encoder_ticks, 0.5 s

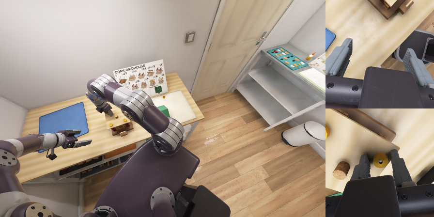R joints -5 57 23 59 0 41 -95, 562 -146 130, 0 0 -100, 99 16 0, 40. L joints -3 29 45 71 45 43 -121, 491 62 209, 2 -48 -88, -100 -4 0, 94. Torso joints 881. Base. Head -52 59. Camera -14 -54 891, 32 -41 -85, -79 -61 0
1993,2697,2305,2718,2051,2518,969,40,2016,2374,2556,2853,2557,2533,676,94,881,0,0,2048,1451,2714

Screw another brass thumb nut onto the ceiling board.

1991,2697,2305,2717,2043,2519,712,40,2016,2374,2556,2853,2557,2533,676,94,881,0,0,2048,1452,2714
